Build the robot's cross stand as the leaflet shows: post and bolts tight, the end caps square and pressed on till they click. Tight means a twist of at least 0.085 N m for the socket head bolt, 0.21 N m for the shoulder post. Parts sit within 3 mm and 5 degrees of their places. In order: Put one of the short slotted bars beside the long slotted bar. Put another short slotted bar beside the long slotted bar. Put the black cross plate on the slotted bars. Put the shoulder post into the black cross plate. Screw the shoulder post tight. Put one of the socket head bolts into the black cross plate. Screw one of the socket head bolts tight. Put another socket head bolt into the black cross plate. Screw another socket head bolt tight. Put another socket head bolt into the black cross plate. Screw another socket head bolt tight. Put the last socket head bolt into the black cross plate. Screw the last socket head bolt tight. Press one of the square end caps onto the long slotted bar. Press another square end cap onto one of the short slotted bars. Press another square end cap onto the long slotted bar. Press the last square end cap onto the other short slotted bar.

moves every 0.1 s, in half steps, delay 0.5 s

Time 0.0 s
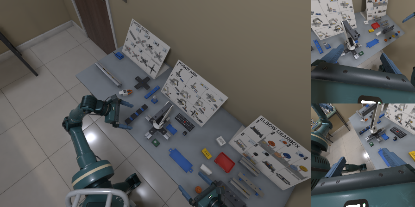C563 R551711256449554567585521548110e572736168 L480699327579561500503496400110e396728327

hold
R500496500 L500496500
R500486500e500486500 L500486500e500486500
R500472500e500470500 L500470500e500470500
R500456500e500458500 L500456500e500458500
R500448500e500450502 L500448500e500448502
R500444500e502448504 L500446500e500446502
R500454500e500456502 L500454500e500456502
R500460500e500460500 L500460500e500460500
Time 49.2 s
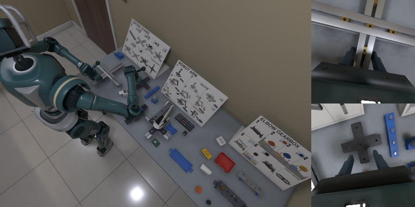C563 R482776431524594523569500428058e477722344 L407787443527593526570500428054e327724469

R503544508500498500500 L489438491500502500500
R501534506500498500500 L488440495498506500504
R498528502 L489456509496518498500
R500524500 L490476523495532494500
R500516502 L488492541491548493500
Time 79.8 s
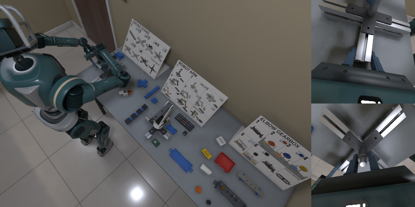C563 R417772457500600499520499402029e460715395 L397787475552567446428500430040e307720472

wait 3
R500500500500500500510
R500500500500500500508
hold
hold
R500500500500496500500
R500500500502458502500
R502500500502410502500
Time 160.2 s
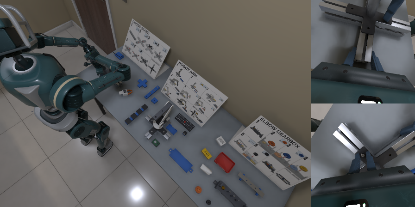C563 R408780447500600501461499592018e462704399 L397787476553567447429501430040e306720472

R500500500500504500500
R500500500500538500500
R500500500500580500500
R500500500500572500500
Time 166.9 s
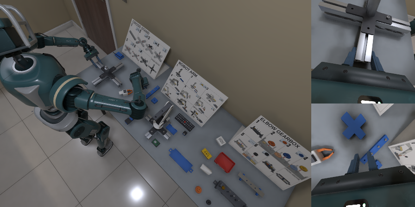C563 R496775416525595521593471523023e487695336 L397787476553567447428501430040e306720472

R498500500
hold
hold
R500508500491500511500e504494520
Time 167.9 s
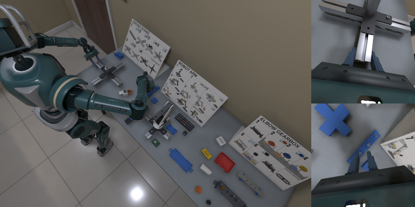C563 R505780414525595519593471522023e487696337 L397787476552567447428501430040e306720472

R500520500
R500516500498500500500
R500506500498500500476
R500500502500500500500
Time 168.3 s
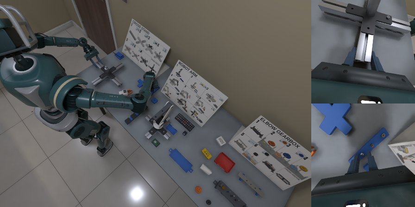C563 R505785415504600503597495524023e487698347 L397787476552567447428501430040e306720472

hold
hold
hold
hold
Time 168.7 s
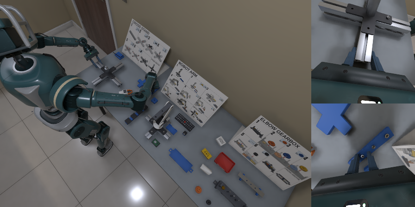C563 R505788415500600500597500524023e486700350 L397787476552567447428501430040e306720472

R502478500
R500454502
R489444509502496498500
R473454516504490496500
R453468530505482493500
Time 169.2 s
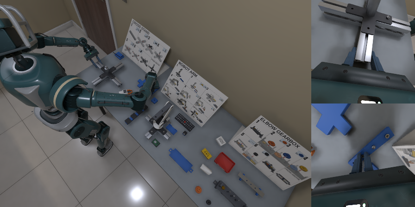C563 R505788415500600500597500524008e486700350 L397787476552567447428501430040e306720472

R436476542507476493500
R417480556511470491500
R405478563513466489500
R400476567513464487500
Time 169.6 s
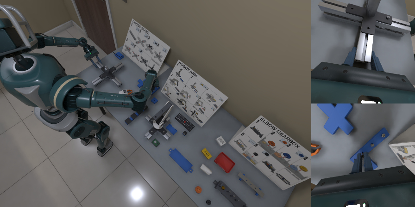C563 R504781415500600501597499525008e487697348 L397787476552567447428501430040e306720472

R400478567511462487500e495496551
R398482568507462491500
R398486570504462496500
R398494570496462500500
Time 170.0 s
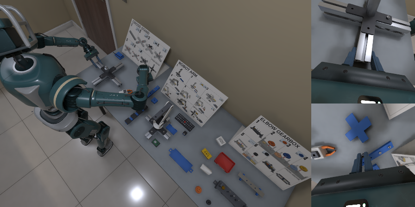C563 R492775424505600507591492540008e487696349 L397787476552567447428501430040e306720472

R398500568490462503500
R396504568484462503500
R398504568484462503500
R402504567484464505500
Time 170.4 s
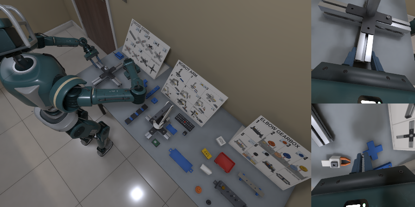C563 R471771438511598517576481562008e486696360 L397787476552567447428501430040e306720472

R409504562484466505500
R428502549488474503500
R451502533492482503500
R477500516
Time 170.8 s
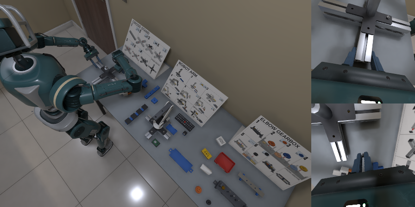C563 R450770452505599513556486581008e478698380 L397787476552567447428501430040e306720472

R490500505
R500500500500500500500
hold
hold
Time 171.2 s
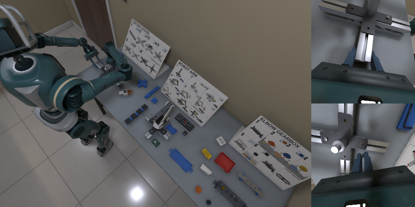C563 R431771465500600502536498593008e464700399 L397787476552567447428501430040e306720472

R498514500
R498528500
R498532498
R500526500500500498500
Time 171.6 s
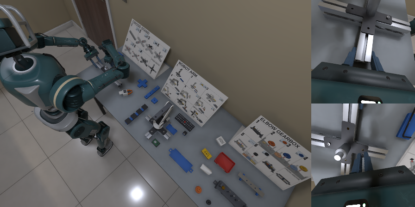C563 R428771467500600501532500595008e461700401 L397787476552567447428501430040e306720472

R500514500
hold
hold
hold
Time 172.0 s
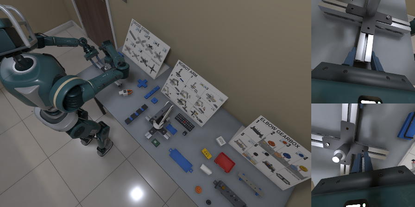C563 R428774467500600500532500595008e460702402 L397787476552567447428501430040e306720472

R500504500
R502506500500500502500
R500510500
R500510500
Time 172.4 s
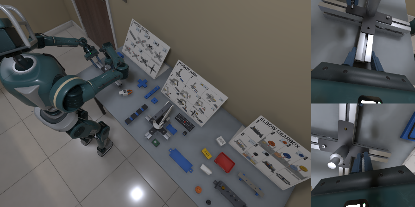C563 R428777467501600500532500595008e459703402 L397787476552567447428501430040e306720472

R500510500
R500508500
R500508500
R500500500
hold
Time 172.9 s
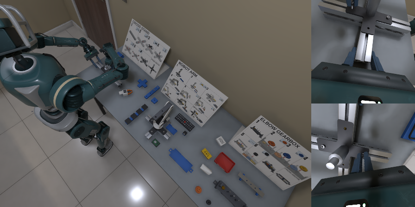C563 R428778467500600500532500595008e459704402 L397787476552567447428501430040e306720472

hold
hold
hold
hold
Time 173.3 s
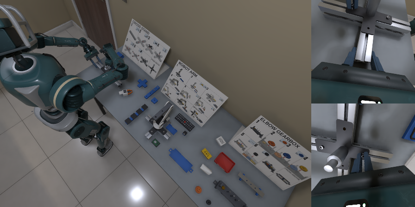C563 R428780467500600500532500595008e459704402 L397787475552567447428501430040e306720472

R500500500498550500500
R500500500498600500500
R500500500498622500500
R500500500500624500500
R500500500498626500500
R500500498498626500500
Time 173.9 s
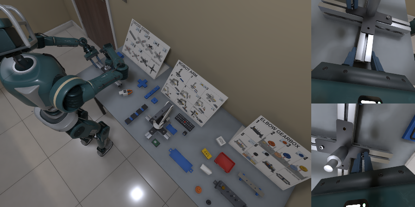C563 R428780467500600500535500594008e459704402 L397787475552567447428501430040e306720472

R500500498498626500500
R500500498498626500500
R500500498498624500500
R500500498498622500500
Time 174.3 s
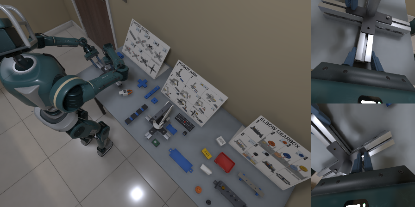C563 R428780467500600500594500534008e458706401 L397787475552567447428501430040e306720472

R500500498498608500500
R500500498498586500500
R498500498500550500500
hold
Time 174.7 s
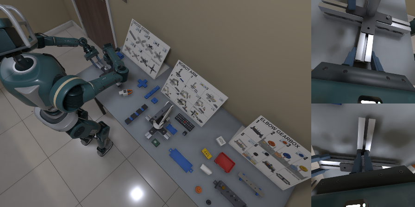C563 R428780467500600500585500448008e458709400 L397787475552567447428501431040e306720472

hold
R498500500498500502500
hold
hold
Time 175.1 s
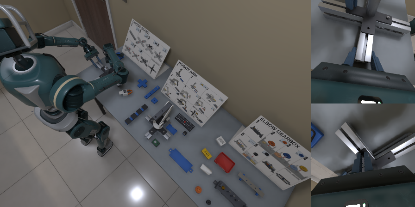C563 R428780467500600499531499405008e457711400 L397787475552567447428501431040e306720472

R500500500500500500510
hold
hold
hold
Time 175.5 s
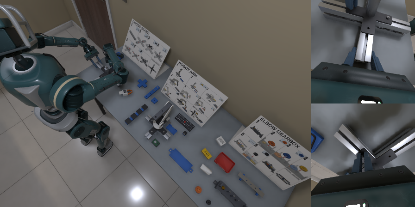C563 R428780467500600499528499404008e457711399 L397787475552567447428501431040e306720472

R500500500500492500500
R500500500502450500500
R500500500502404502500
R500500500500380502500
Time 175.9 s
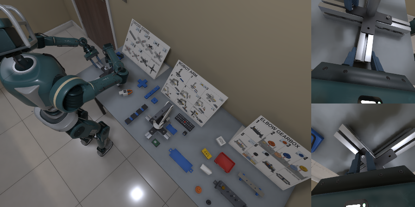C563 R428780467500600499528499404018e457711399 L397787475552567447428501431040e306720472

R500498500500376500500
R500498500502374500500
R500500500502374500500
R500500500502374500500
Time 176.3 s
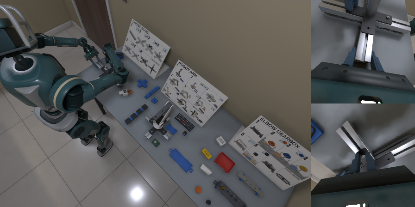C563 R428780467500600500549500413018e458711400 L397787475552567447428501431040e306720472

R498500500502374502500
R500498500500374502500
R502498498500374500500
R500500500502374500500
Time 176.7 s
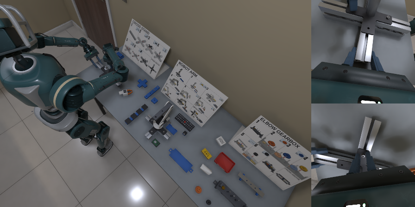C563 R428780467500600500599500484018e458708400 L397787475552567447428501431040e306720472

R500500500502376500500
R500500500502376500500
R498498500500374500500
R500500500500374500500
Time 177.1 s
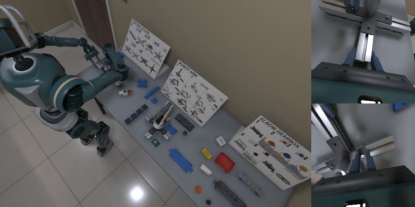C563 R428779467500600499574501567018e459706401 L397787475552567447428501431040e306720472

R500500500500374502500
R500500500502374502500
R500500500502380500500
R500500498500408500500
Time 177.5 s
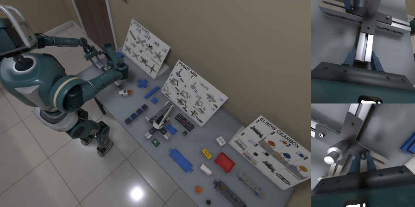C563 R428779467500600500494500600018e459704402 L397787475552567447428501431040e306720472

R500500500500442500482
R500500500500472500500
hold
hold
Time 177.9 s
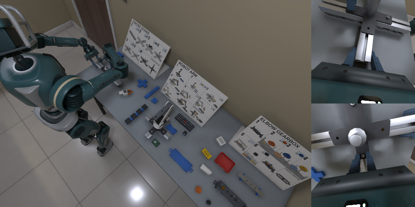C563 R428779467500600500418500558018e459702402 L397787475552567447428501431040e306720472

R500500500500508500500
R500500500500550500500
R500500500500596500500
R500500500498620500500
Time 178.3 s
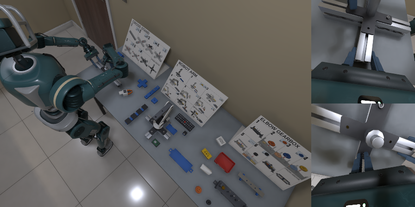C563 R428779467500600500403500524008e459701403 L397787475552567447428501431040e306720472

R500500500498624500500
R500500500498626500500
R500500500500626500500
R500500500498626500500
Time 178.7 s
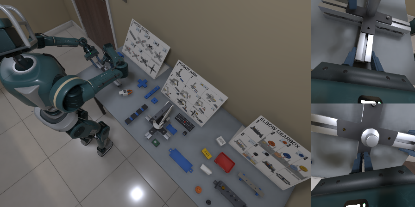C563 R428779467500600500411500545008e459701403 L397787475552567447428501431040e306720472

R500500500498626500500
R500500500498626500500
R500500500498626500500
R500500500498626500500
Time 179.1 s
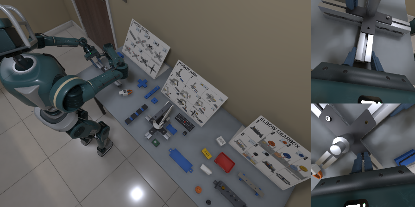C563 R428779467500600500479500598008e459703402 L397787475552567447428501431040e306720472

R500500500498626500500
R500500500498624500500
R500500500498624500500
R500500500498626500500
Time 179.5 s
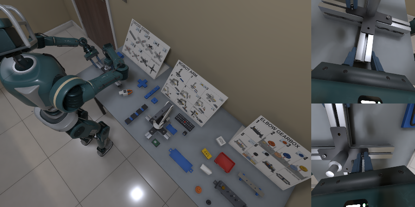C563 R428779467500600500563500577008e459705401 L397787475552567447428501431040e306720472

R500500500500626500500
R500500500498626500500
R500500500498620500500
R500500500498592500500
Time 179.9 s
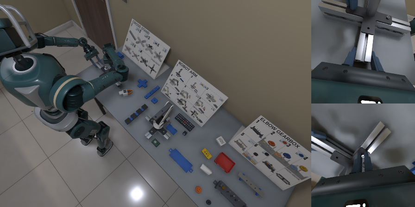C563 R428779467500600500600500499008e458707401 L397787475552567447428501431040e306720472

R500500500500558500500
R500500500500528500500
R500500500500510500500
hold
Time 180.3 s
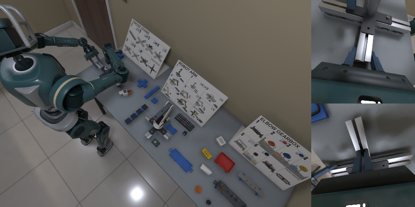C563 R428780467500600499561500421008e458710400 L397787475552567447428501431040e306720472

hold
R500500500500500500510
hold
hold
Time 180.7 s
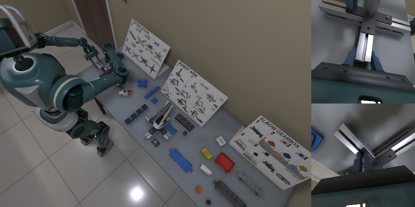C563 R428780467500600500528500404008e458711399 L397787475552567447428501431040e306720472

hold
R500500500500472500500
R500500500500426500500
R500500500500390500500
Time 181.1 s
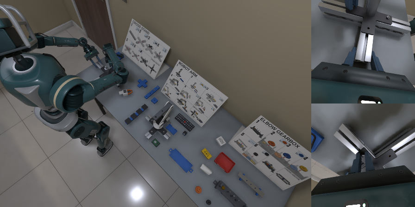C563 R428780467500600500528500404017e458711399 L397787475552567447428501431040e306720472

R500498500502376500500
R500500500502374502500
R500500498500374502500
R500500500502374500500
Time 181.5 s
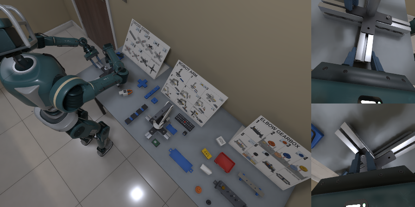C563 R428780467500600500541500409018e458711399 L397787475552567447428501431040e306720472

R498498500502374500500
R500500500502374500500
R500500500500374500500
R500500500500376500500
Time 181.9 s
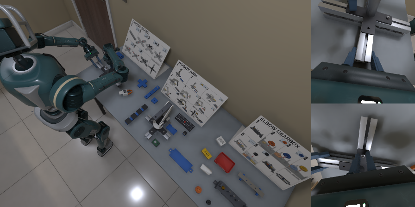C563 R428780467500600500596500473018e458708400 L397787475552567447428501431040e306720472

R500500500502376502500
R500500500502374502500
R502500500502374500500
R500500500500374500500
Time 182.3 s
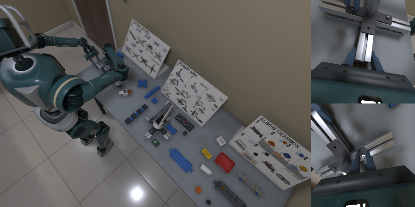C563 R428779467500600500581500558018e459706401 L397787475552567447428501431040e306720472

R500500500500374500500
R500500500502374500500
R500500500502374500500
R500500500500392500500
